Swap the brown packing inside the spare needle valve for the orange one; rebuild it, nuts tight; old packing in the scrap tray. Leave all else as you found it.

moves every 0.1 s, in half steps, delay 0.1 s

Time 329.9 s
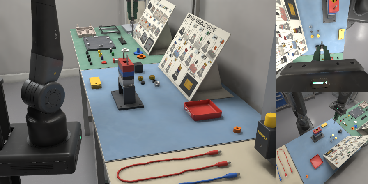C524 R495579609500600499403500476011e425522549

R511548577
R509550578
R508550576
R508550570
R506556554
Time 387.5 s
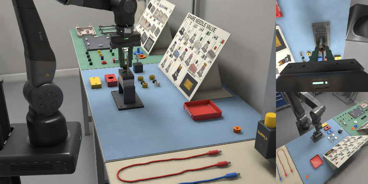C524 R487613561500600500403500476023e408521530

R500488500
R500488500
R499490498
hold
hold
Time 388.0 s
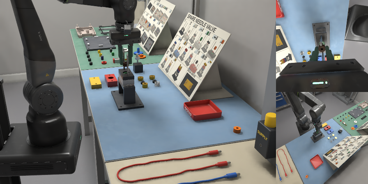C524 R487610561500600500403500476023e406521530

hold
R504494500
R507486502
R512474504
R520466503
R539470500
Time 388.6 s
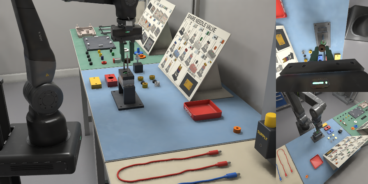C524 R490606562500600500403500476023e407521530

R557478497
R574486497
R583490493
R586500483
R583508472
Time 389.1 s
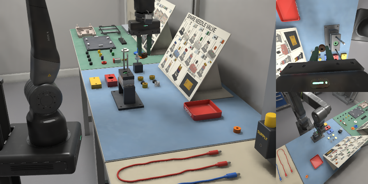C524 R508602561499600500403499476023e419521537

R580516464
R576522457
R572526453
R568528450
R568528450
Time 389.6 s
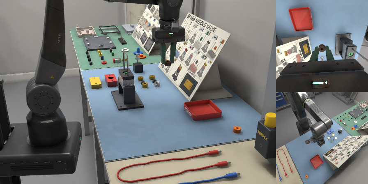C524 R529607550499600500403499476023e438524541

R568530450
R569532451
R568536454
R561544459
R553556464
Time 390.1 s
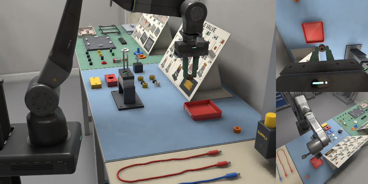C524 R548617536499600500403499476023e457531540

R537570475
R524578484
R512572493
R504562499
R498550501
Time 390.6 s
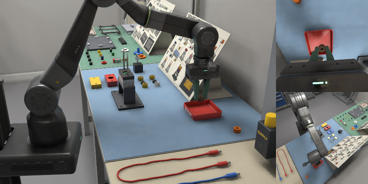C524 R556636531499600500403499476023e471538539

R497540503
R499526503
R498516501
hold
hold
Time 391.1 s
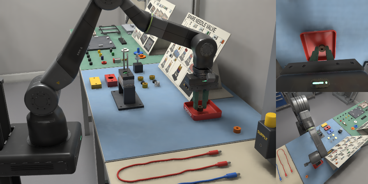C524 R556644532500600500403500476023e475541540

hold
hold
hold
R496498501
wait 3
R499500498
R499502498
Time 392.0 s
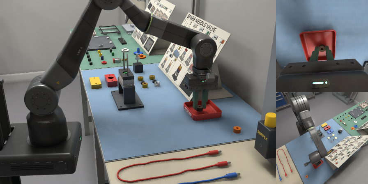C524 R555644532500600500403500476023e475541540

R497504499
R496504500
R498504501
R500504500
R499504498
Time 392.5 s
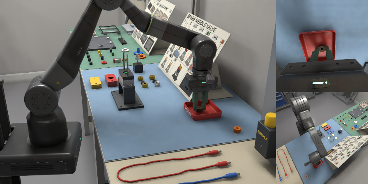C524 R555645532500600500403500476023e475541540

R497504499
R497506499
R498498501
hold
hold
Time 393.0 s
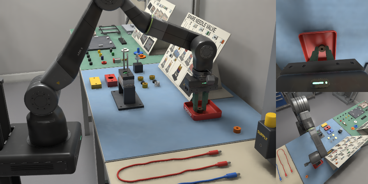C524 R556646532500600500403500476023e476541540

hold
R497498499
hold
R497498499500500500519
hold
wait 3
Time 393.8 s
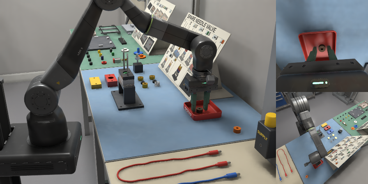C524 R555646531500600500403500476042e475541540

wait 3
R500490500
R500480500
R498466501
R500452500
R502440495500504500500
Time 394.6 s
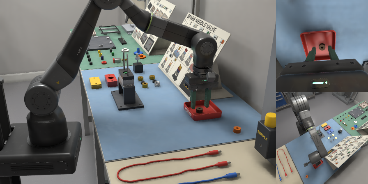C524 R556642531500600500403500476042e474540540

R505438490500510500500
R512456480500518500500
R518478474500526500500
R521492470500530500500
R520494469500528500500
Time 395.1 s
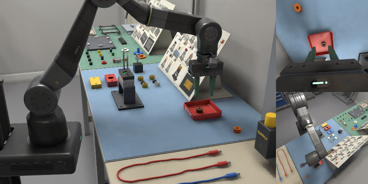C524 R558630528500600500401500489042e472539538

R520492469500528500500
R520492469500530500500
R520494469500530500500
R521496470499528498500
R521496470499528498500
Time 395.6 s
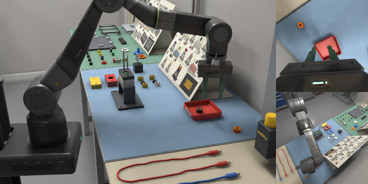C524 R564628519499600500401499517042e477542534

R521498470500528500500
R520500469500528500500
R520500469500528500500
R522502470500528500500
R524504469500528500500
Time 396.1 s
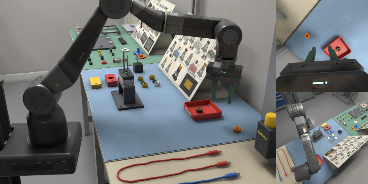C524 R570628511499600500409499542042e483547531

R524506467500528500500
R522504470499528498500
R522506470499528498500
R521510470500528500500
R516524474500524500500
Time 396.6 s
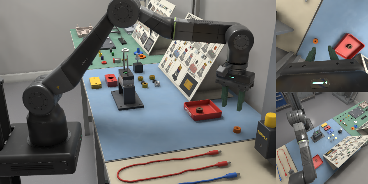C524 R577630502500600500424500565042e489553526

R512538480500518500500
R505542491
R500540500
R499528503499500498500
R497518499
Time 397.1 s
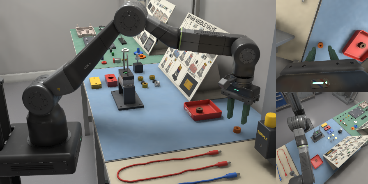C524 R580640498500600501433499574042e494558524

R497508499
hold
hold
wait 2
R500502500
R504506499
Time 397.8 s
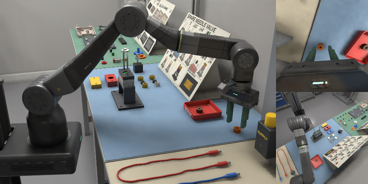C524 R580642498500600500433500574042e494559524

R506512498
R504514499
R500512500
R498510501
R498508501
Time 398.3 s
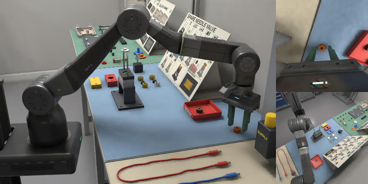C524 R581646497500600501433500574042e496561523

R498506501
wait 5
R498498501500500500496
hold
hold
hold
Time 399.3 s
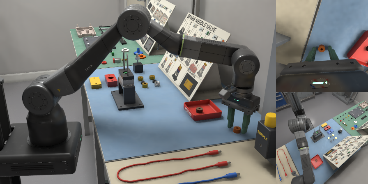C524 R581647497500600501433500574042e496561523

R498498501500500500496
hold
R498500501500500500496
hold
R498498501500500500496
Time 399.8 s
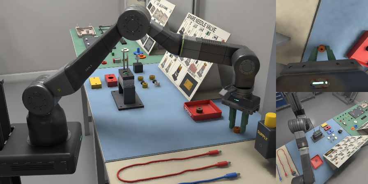C524 R581647497500600501433499574030e496561523

hold
R498498501500500500496
hold
R498498501500500500496
hold
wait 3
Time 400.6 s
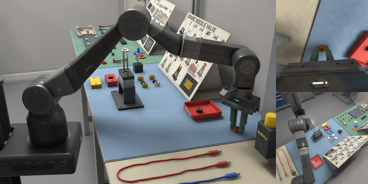C524 R581647497500600501433499574023e497561523

hold
R498490501
R497480499
R497466499
R496454500
R491442504
R485434510500498500500
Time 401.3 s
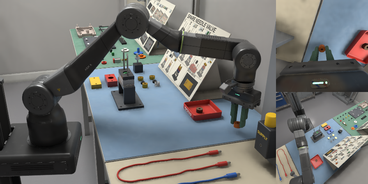C524 R581641497500600501433499574023e495559523

R472434522500492500500
R459438533500488500500
R451444539500486500500
R445448541500486500500
R443450542500484500500
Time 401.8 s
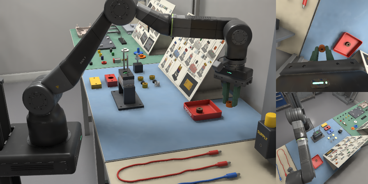C524 R573624503500600501428500569023e485549527

R443448540500484500500
R443448542500484500500
R444450543501484502500
R446454543499482503500
R448460542500480500500
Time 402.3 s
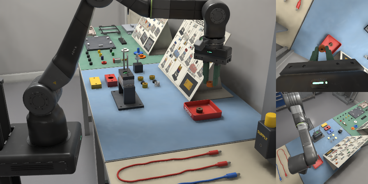C524 R558611514500600500418500557023e468536532

R447468540500480500500
R446472538500478500500
R447478536501476502500
R449480535501476502500
R449480535500476500500
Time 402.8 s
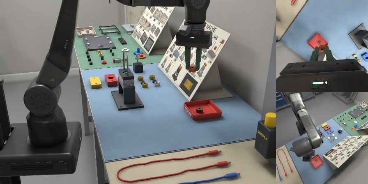C524 R544603525500600500408500540023e453529536

R447480536500476500500
R447480536500476500500
R448480538500476500500
R448480538500474500500
R450478537501474502500
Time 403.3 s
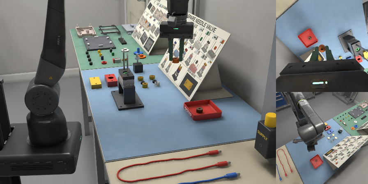C524 R531598535500600500402500518023e439524538

R450478537501476502500
R448480538500476500500
R447482536502476499500
R447482536503476501500
R447480536501476502500
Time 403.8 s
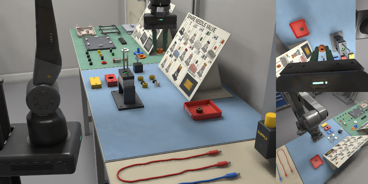C524 R517592546500600500400500494023e426521537

R444482537500478500500
R431488538500484500500
R420496538500490500500
R415504536501494502500
R419516530
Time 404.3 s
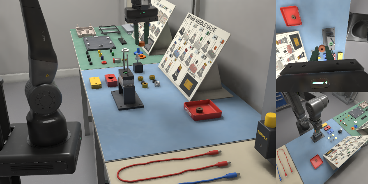C524 R500589556500600499403500477023e411521533

R443546520
R469574510
R489580504
R499570503
R503556501
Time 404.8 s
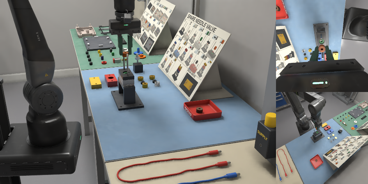C524 R487603561499600500403499476023e405521529

R502544499
R499530498
R497516499
R498506501
R500502500
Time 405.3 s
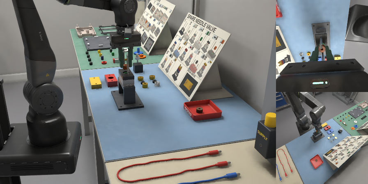C524 R487614561499600500403499476023e408521530

hold
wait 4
R502500499
hold
hold
hold
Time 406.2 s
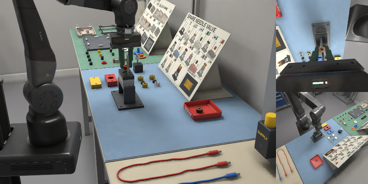C524 R488614561499600500403499476023e408521531

R499502498499500498500
R499504498
R499504498
R499506498
R500506500
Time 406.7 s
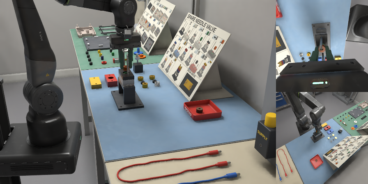C524 R488615561500600500403500476023e408521531

R500506500
R500506500
R500506500
R500504500
R499506498
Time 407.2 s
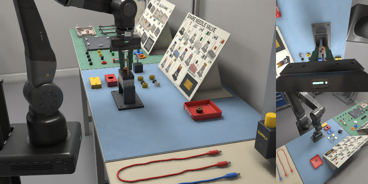C524 R488617561500600500403500476023e409521531

R499506498
R500506500
R500504500
R500500500
hold
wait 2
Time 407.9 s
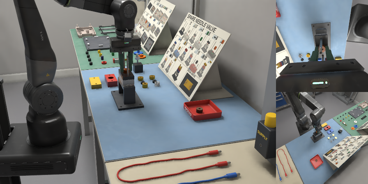C524 R488618561500600500403500476023e409521531

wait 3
R500500500
R500502500
hold
R498502501
R498504501
hold
R500502500
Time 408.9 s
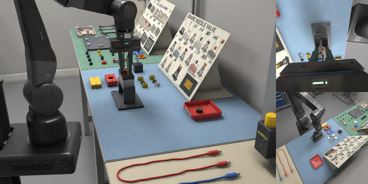C524 R487618561500600500403500476023e409521531

R500502500
R500504500
hold
hold
R500502500
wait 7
R500504500500500500514
R500504500500500500512
hold
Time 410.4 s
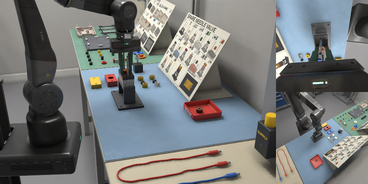C524 R487618561500600500403500476023e409521531

hold
hold
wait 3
R500492500
R499480498
R499464498
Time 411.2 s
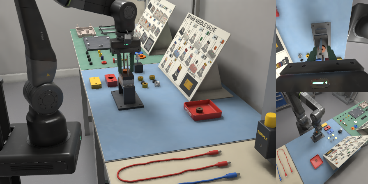C524 R487618561500600499403500476035e409521531

R499452496500500500521
R501438497
R502426499
R500418506
R500416515
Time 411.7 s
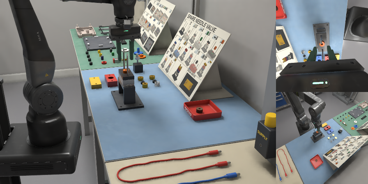C524 R488604561500600500403500476036e404521528

R497432536
R497454559
R502482577500500500500
R503502585
R502514587
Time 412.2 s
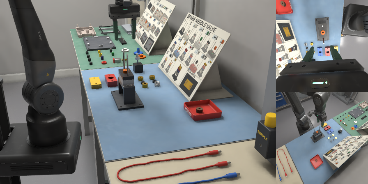C524 R487589573500600499403500476056e407521529

R498520587
R498532582
R497546574
R496560562
R494570550
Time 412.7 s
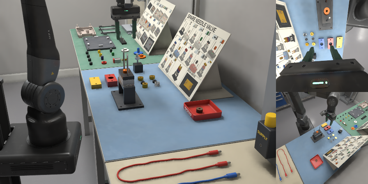C524 R487596595500600499403500476056e417521538

R494578539
R496582534
R498582527
R498582518
R496584512
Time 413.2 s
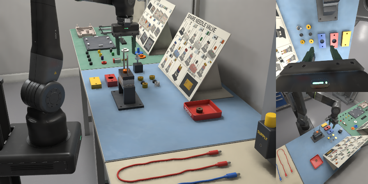C524 R486617607500600499403500476056e424522549

R497584510
R498580505
R498570501
R497558499
R499544498
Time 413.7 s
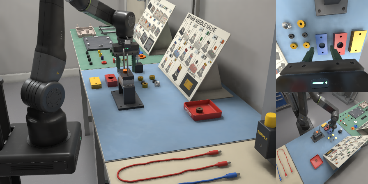C524 R486639609500600499403500476056e431525560

R499530498
R499518498
hold
hold
R499498498
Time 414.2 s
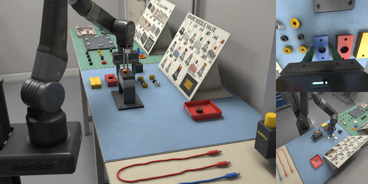C524 R486647609500600499403500476056e434527564

hold
hold
R499502498
R499504498502500499493
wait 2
R500498500501500502504
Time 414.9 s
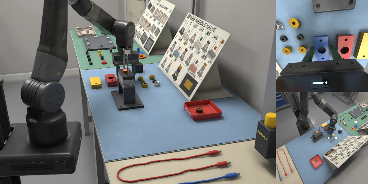C524 R486648609501600500403501476056e434527564

hold
R499500498500500500493
hold
hold
R499498498500500500504
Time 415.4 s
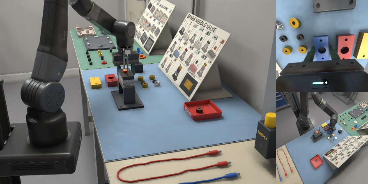C524 R486648609500600500403500476049e434527564

hold
hold
R501500497500500500504
hold
hold
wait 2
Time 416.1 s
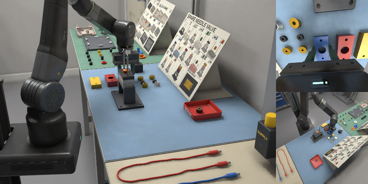C524 R486648609500600500403500476044e434527564

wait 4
R500492500
R500482500
R500466500
R499456498
R497442499
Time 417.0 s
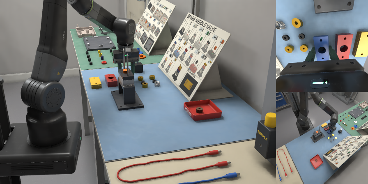C524 R486644610500600500403500476044e433526562

R499428496
R500418494
R501410491
R499406486
R498406477
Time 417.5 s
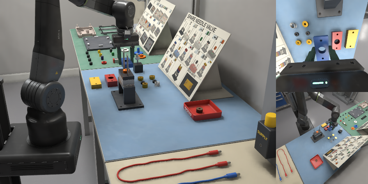C524 R486625609500600500403500476044e426523552

R500408472
R502410467
R502412461
R501418454
R502432439
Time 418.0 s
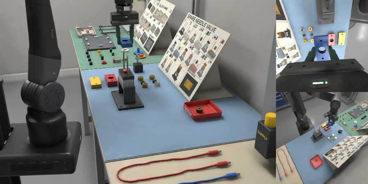C524 R486600601500600500403500476044e418521541

R504446423
R504464412
R505480408
R504492406
R502500407
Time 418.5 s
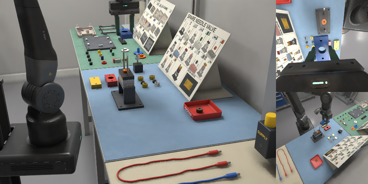C524 R487587581500600501403500476044e409521530

R502508418
R504514434
R504524462
R502534484
R500528496
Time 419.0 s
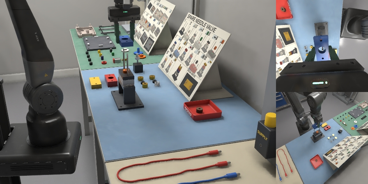C524 R487590562500600500403500476044e402521527

R501516497
R500506500
hold
hold
hold
